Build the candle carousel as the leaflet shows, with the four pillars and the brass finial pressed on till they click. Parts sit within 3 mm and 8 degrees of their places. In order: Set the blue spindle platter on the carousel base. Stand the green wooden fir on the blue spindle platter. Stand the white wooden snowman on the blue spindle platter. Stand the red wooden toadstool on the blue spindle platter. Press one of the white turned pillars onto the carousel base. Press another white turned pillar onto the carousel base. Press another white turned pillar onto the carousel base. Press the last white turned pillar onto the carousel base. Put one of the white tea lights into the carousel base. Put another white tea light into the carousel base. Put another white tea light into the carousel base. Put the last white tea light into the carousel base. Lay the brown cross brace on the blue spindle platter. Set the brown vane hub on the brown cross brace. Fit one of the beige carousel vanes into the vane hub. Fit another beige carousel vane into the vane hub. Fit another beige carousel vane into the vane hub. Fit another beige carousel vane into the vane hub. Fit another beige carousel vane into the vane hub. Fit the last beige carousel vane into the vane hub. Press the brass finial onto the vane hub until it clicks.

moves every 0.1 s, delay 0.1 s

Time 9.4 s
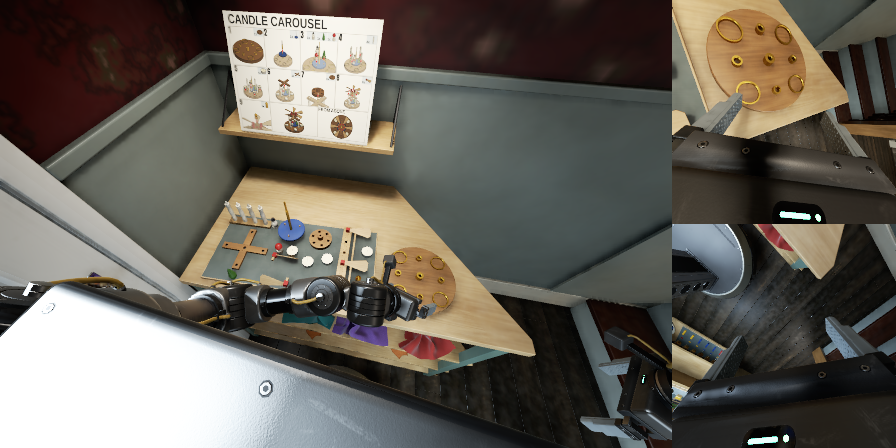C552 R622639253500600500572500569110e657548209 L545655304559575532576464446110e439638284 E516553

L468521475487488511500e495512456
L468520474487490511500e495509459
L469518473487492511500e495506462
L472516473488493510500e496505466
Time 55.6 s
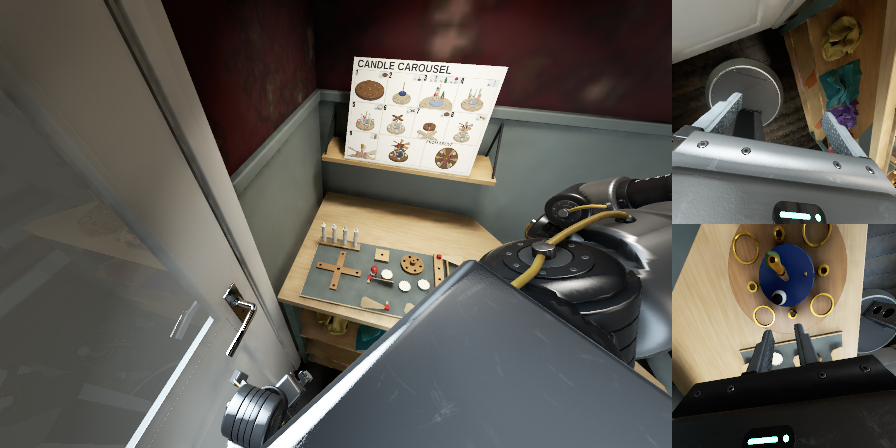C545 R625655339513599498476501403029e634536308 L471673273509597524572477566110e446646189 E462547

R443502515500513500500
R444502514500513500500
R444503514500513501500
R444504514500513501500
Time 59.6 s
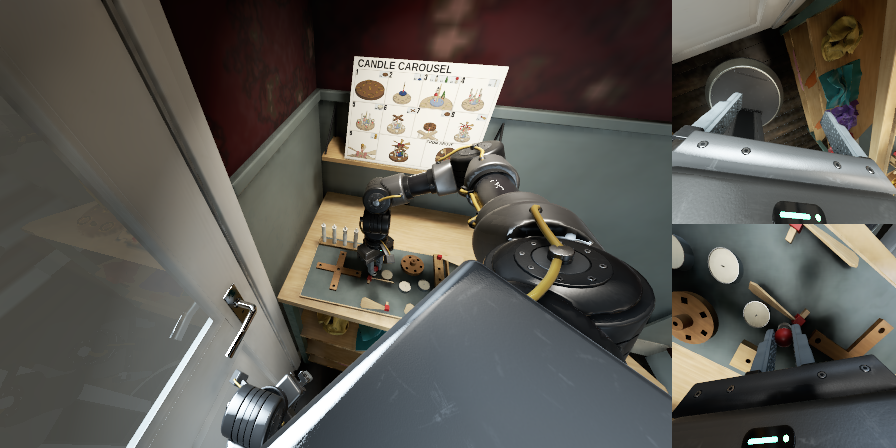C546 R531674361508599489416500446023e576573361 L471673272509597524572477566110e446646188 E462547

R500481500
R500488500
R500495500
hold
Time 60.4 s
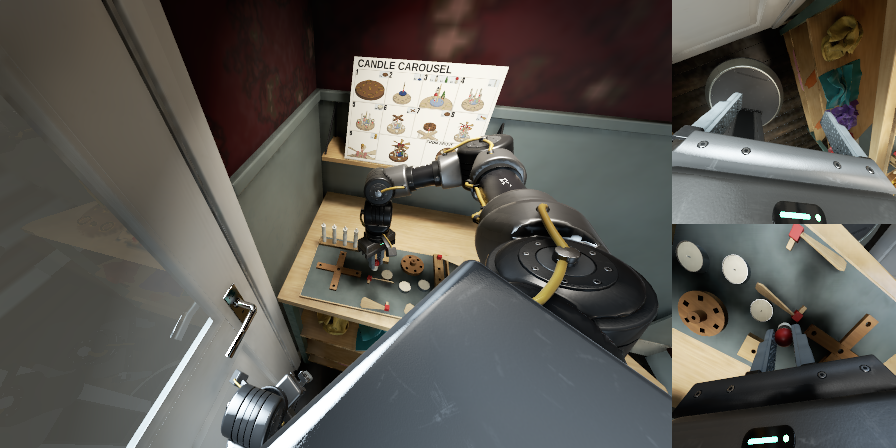C546 R532667361508599489417500444023e579569361 L472673272509597524572477566110e446646188 E462547

R538497486501485502500
R550495483501480502500
R556495479501478501500
R556496479501478501500
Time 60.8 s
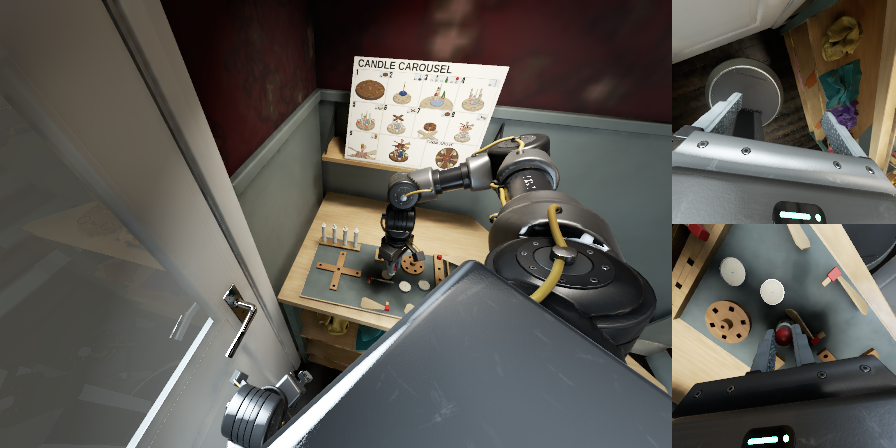C546 R548665356508599491431499428023e591566356 L471673272509597524572477566110e446646188 E462547

R556497479500478501500
R556497479500477501500
R557497479501477500500
R556496479501477500500
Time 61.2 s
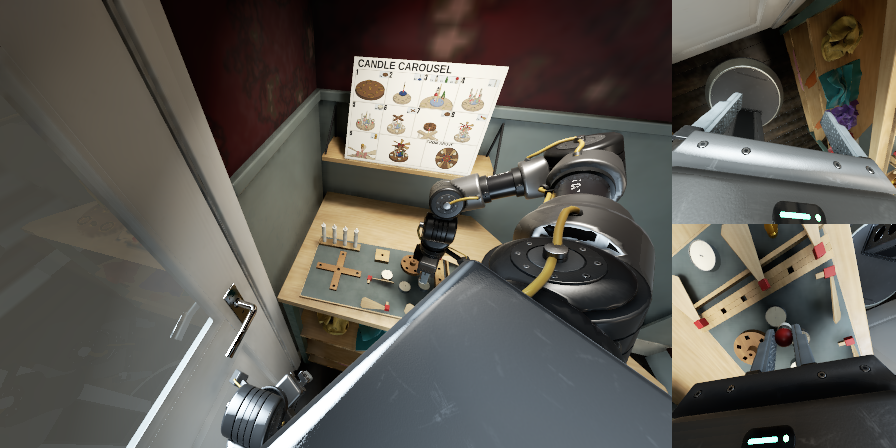C546 R574664346509599496461500408023e615558339 L472673272509597524572477566110e446646188 E462547

R557495479501478500500
R556495479501478500500e535475454
R555494479501477500500e531476452
R554495478500477500500e526476453
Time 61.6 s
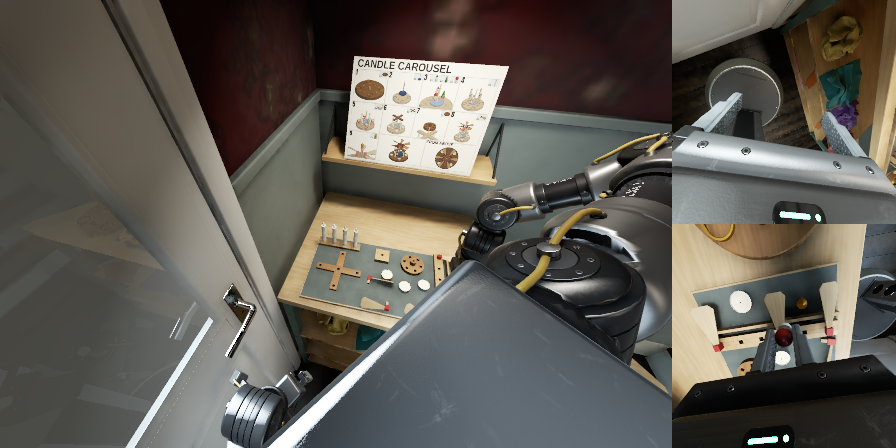C546 R597662338510599500491501400023e629547321 L471673272509597524572477566110e446646189 E462547

R554496479500477499500e520476457
R555497480501477499500
R556496481501477499500
R556496481500477499500
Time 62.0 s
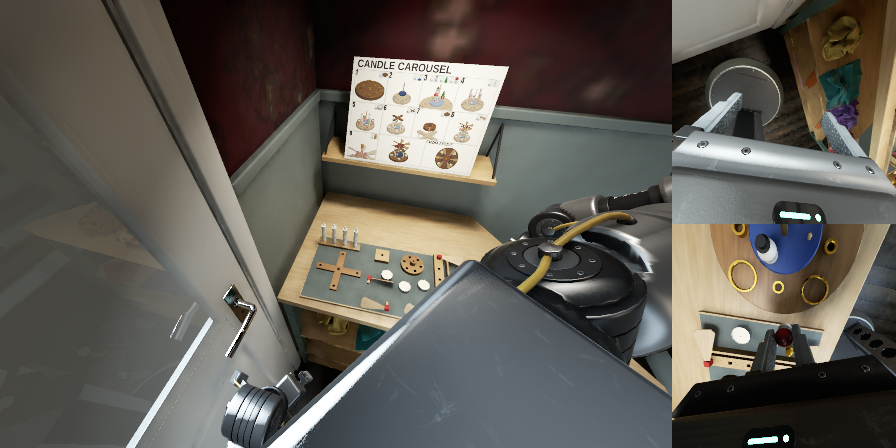C546 R619661330510599504523501403023e636538304 L471673272509597524572477566110e446646188 E462547

R555496481500477498500e507484468
R552496481500478498500e506487469
R538503485501484498500e504497481
R523511490501490499500
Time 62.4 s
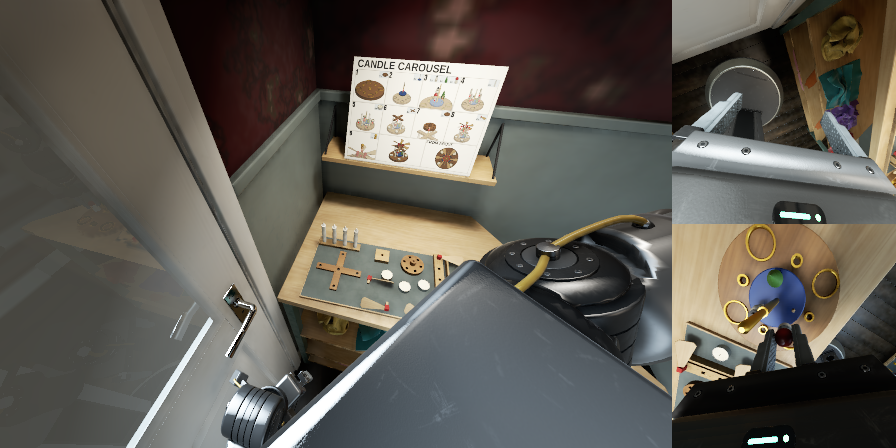C546 R640660323511599507550500413023e638533294 L471673272509597524572477566110e446646189 E462547

R509513496500495499500
R503510500
R500505501
hold
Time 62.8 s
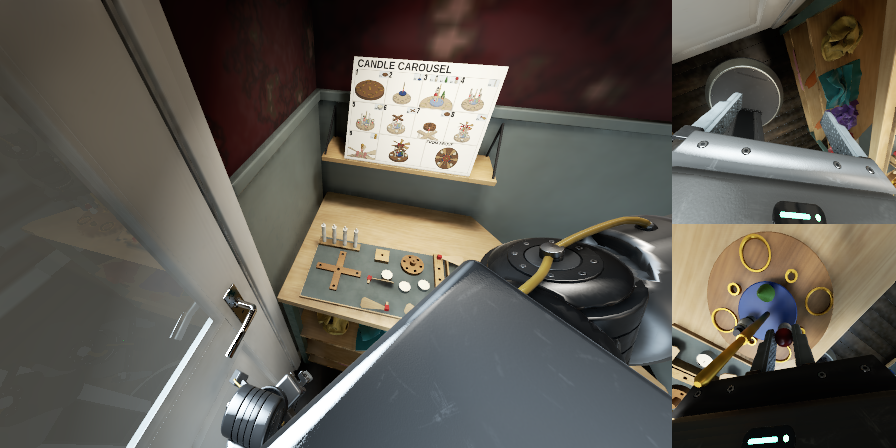C546 R642664321512599507554500416023e638536294 L471673272509597524572477566110e446646188 E462547

hold
hold
hold
R500501501
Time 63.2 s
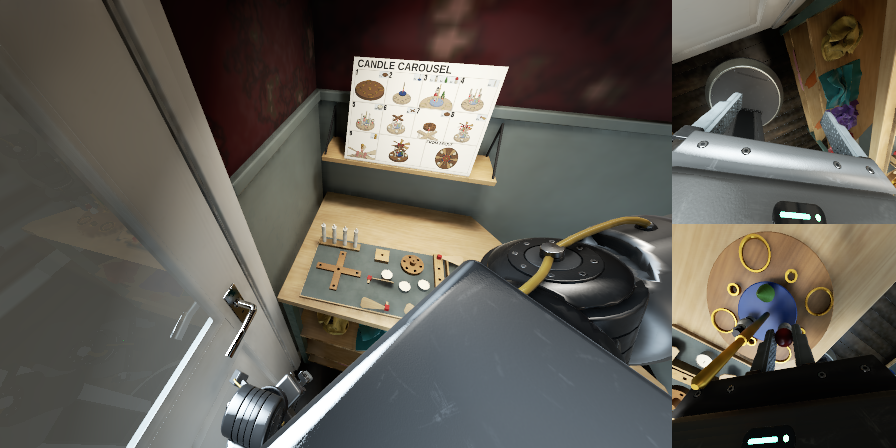C546 R642664322512599508554500416023e638536295 L471673272509597524572477566110e446646189 E462547

hold
R499502501
R499502500
R500503500
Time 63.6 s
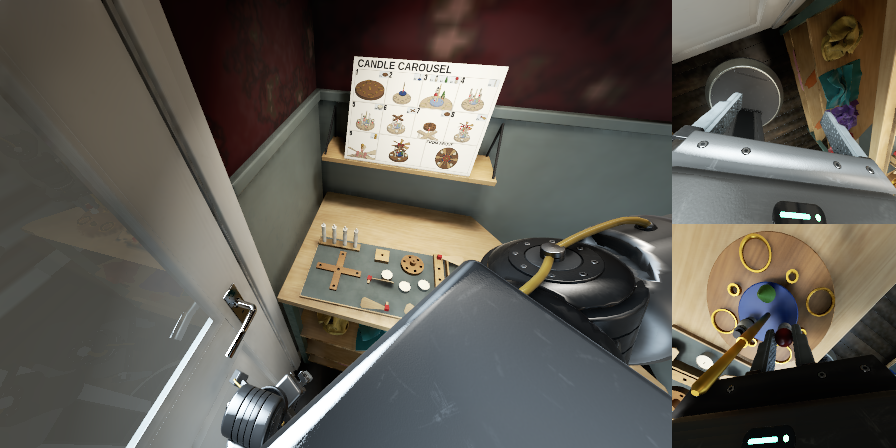C546 R642665322512599507554500416023e638537295 L471673272509597524572477566110e446646189 E462547

R500504500
R500504500
R500505500
R500505500
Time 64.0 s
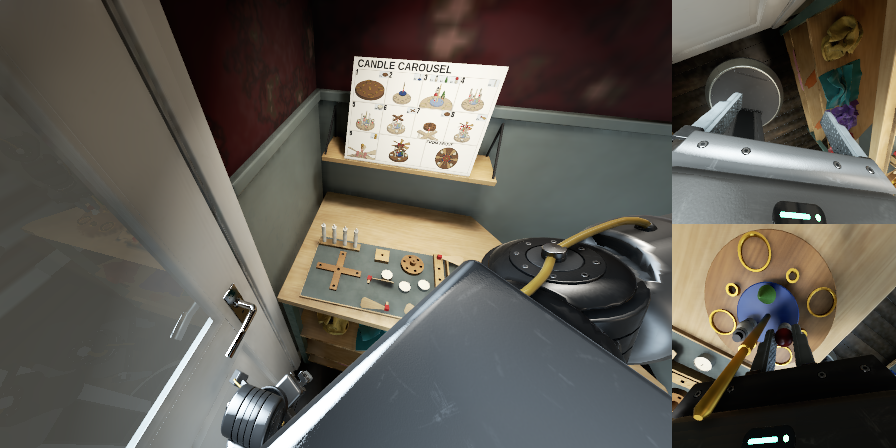C546 R642667322512599507554500416023e638539296 L471673272509597524572477566110e446646188 E462547

R500504500
R500502500
hold
hold
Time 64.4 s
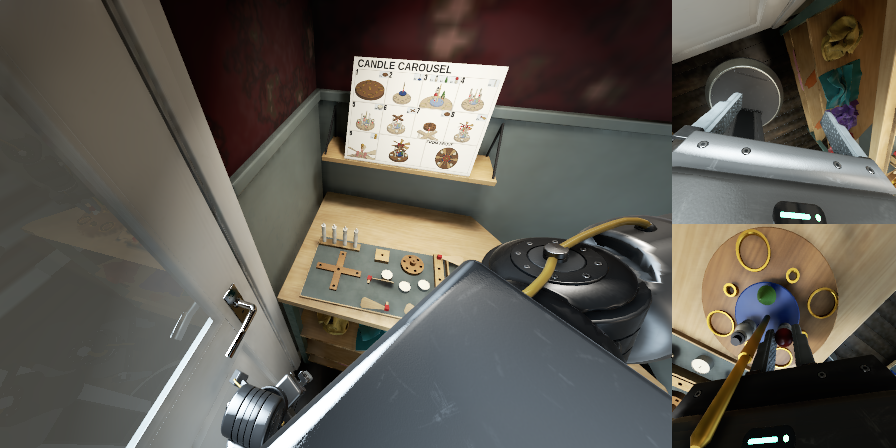C546 R642668322512599507554500416023e638540297 L472673272509597524572477566110e446646189 E462547

R500500500500500500514
R500500500500500500508
hold
hold
R500498500
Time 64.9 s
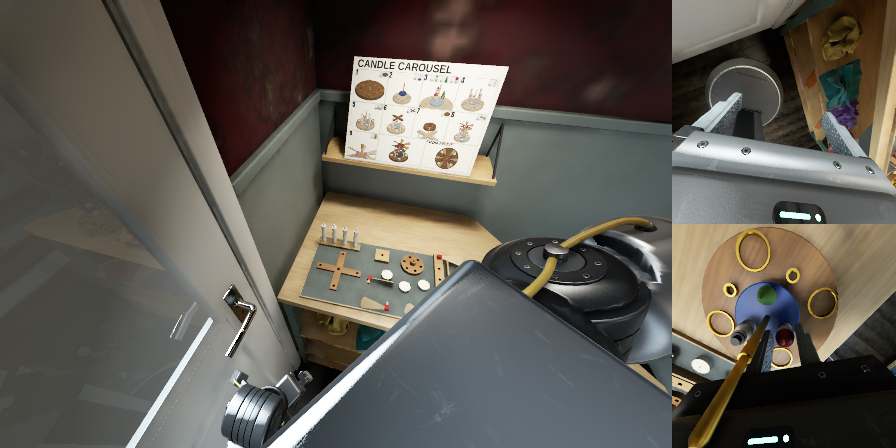C546 R642668322512599507554500416031e638540297 L471673272509597524572477566110e446646189 E462547

R500489499
R500477498
R500460498
R499448499e496460476
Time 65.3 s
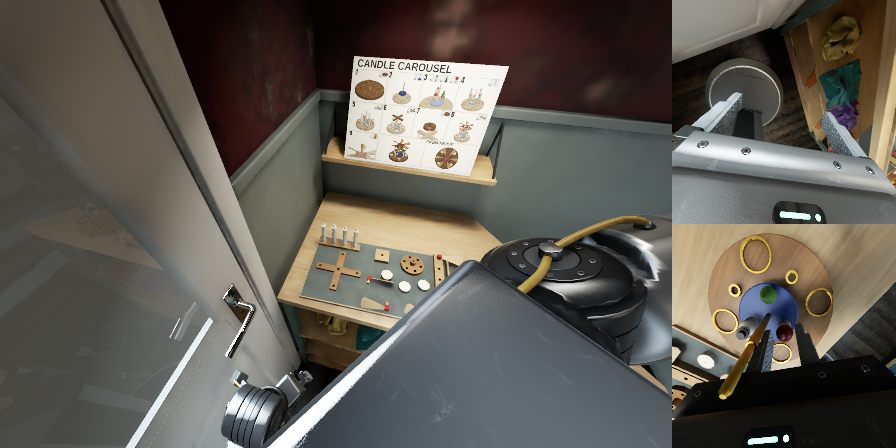C546 R642660321512599507554500416031e638532293 L471673272509597524572477566110e446646188 E462547

R494442502e493456475
R487446506e490459483
R473457514499500501500
R460472523499500502505
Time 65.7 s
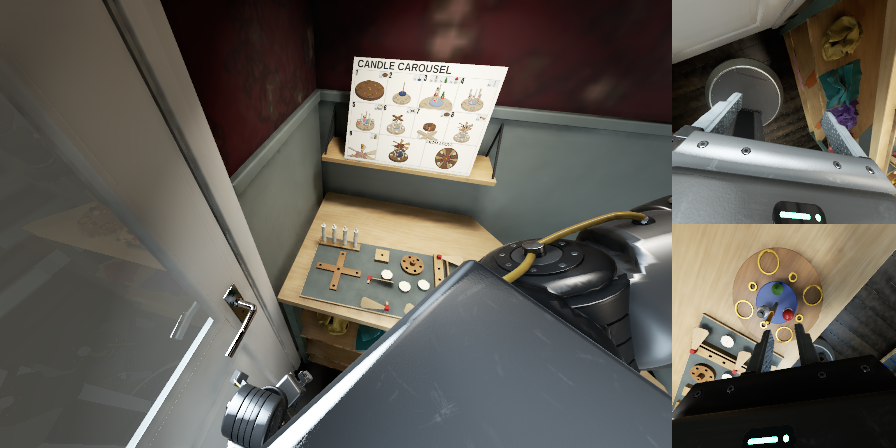C545 R637638324512599507554500416031e634516287 L471673273509597524572477566110e446646189 E462547

R451488528
R447499529499500501500
R447505527499500502497
R447506527
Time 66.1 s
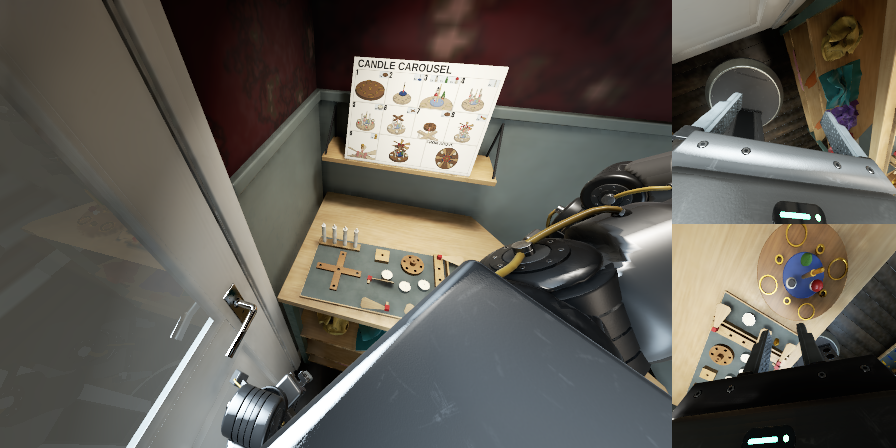C546 R619635333510599506554500416036e632515296 L471673272509597524572477566110e446646188 E462547

R446505527499500502500e494525541
R446504527e492530542
R447503527499500501500e490533541
R447503527499500501500e488537541
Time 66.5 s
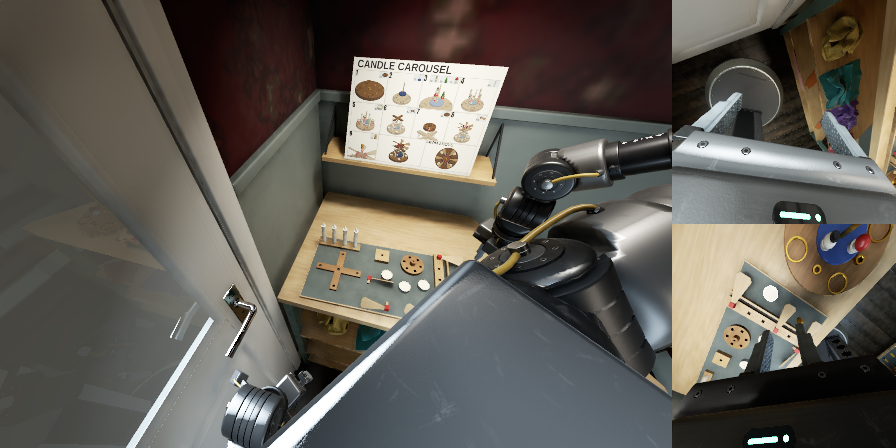C546 R595637346508600505554500416033e628528317 L471673272509597524572477566110e446646189 E462547

R446503527
R445503527500500501500
R446504527499500501500
R449504526499500502500
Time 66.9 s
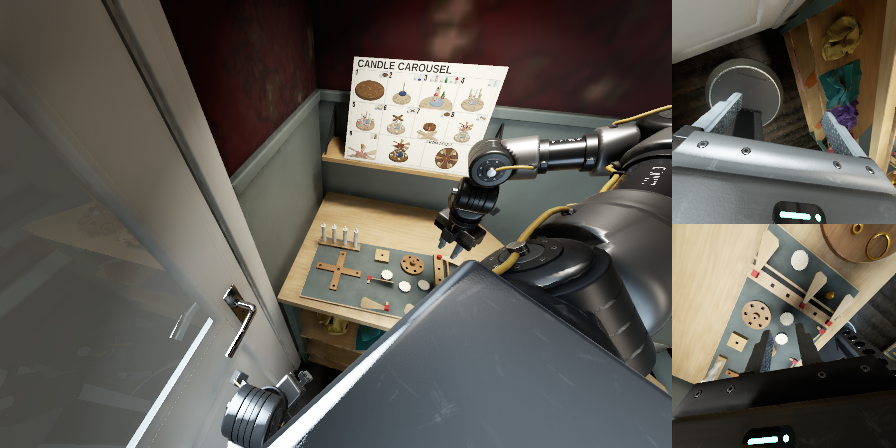C546 R573639357506600504553500416033e620547333 L471673272509597524572477566110e446646189 E462547

R463503518
R478502511e484514516 Le500500501
R488500506e490502512
R489499506e490499510
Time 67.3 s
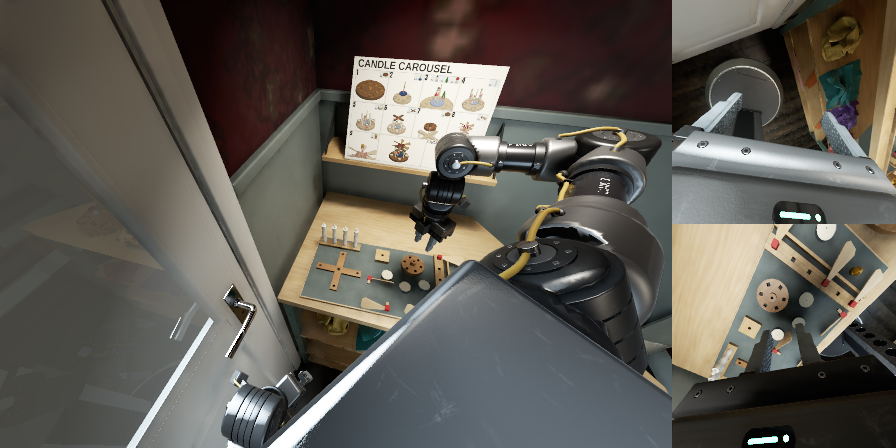C546 R562640362505600503553500415033e613556341 L472673272509597524572477566110e446646188 E462547

R488500506e489501511
R488501506e491501509
R488501507e491502508
R489500506e492499508
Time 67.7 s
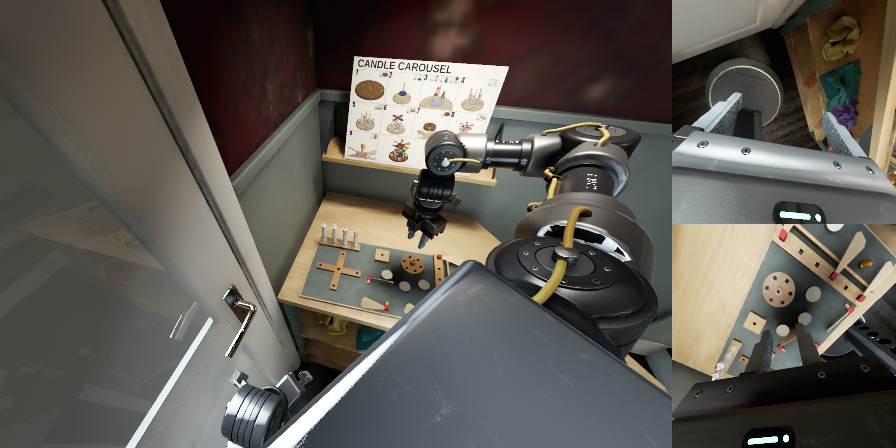C546 R558640364505600503554500416033e610556344 L472673272509597524572477566110e446646188 E462547

R489500505
R478501510500500501500
R462504518499500501500e467504524
R450505524499500501500e455499530
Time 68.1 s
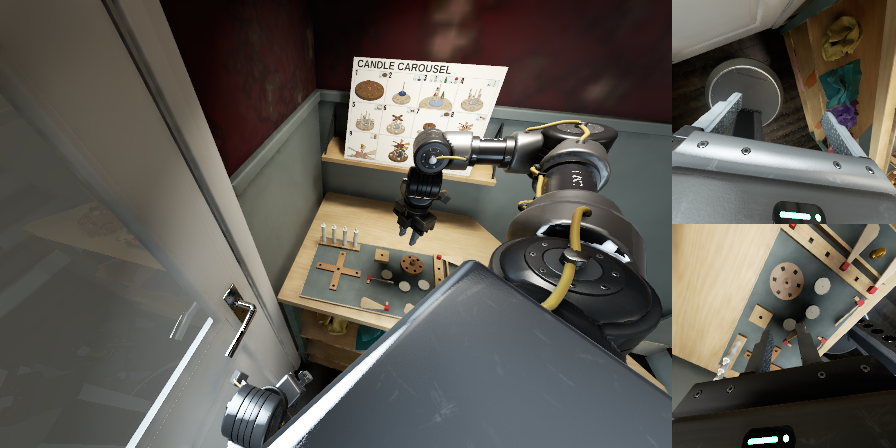C546 R548641369504600503553500415033e600557352 L471673272509597524572477566110e445646189 E462547

R445504527499500501500e448492531
R446504527499500501500e447488527
R447504527500500502500e446486524
R448503528500500502500e445488520
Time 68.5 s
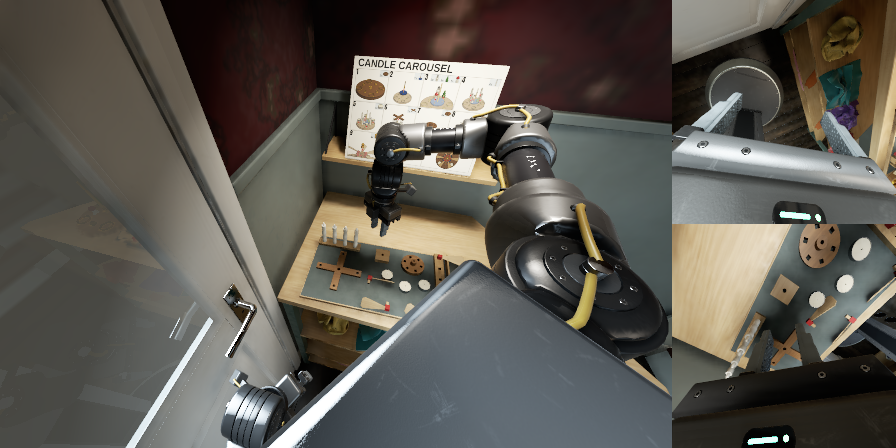C546 R527642380503600501554500416033e579552363 L472673272509597524572477566110e446646189 E462547

R449503528e445495515
R449503527500500501500e445500512
R448504525500500502500
R457507519
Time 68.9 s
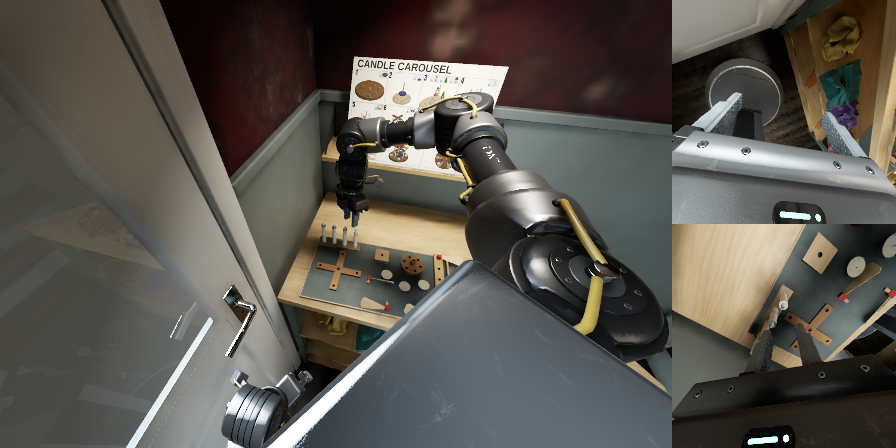C546 R506645391501600500553500415033e556553367 L472674272509597524572477566110e446646188 E462547

R470514512500500501500
R484516507
R494514503
R500508501
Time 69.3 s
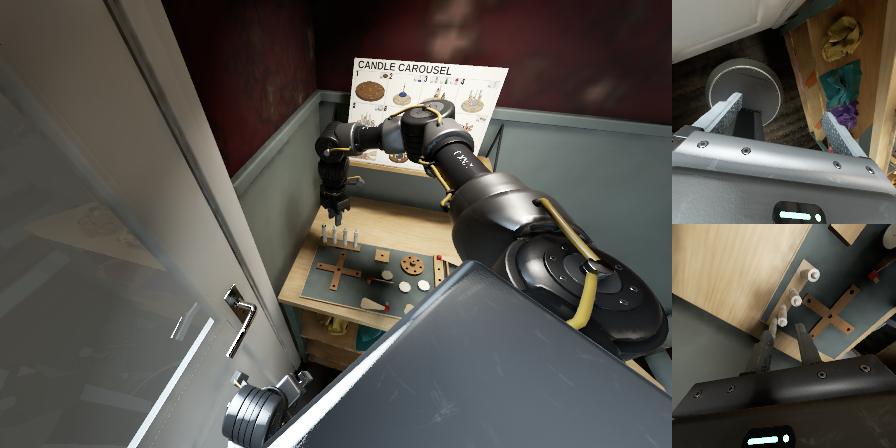C546 R497650395500600500553500415033e545556368 L472674272509597524572477566110e446646188 E462547

hold
R500500500
hold
hold
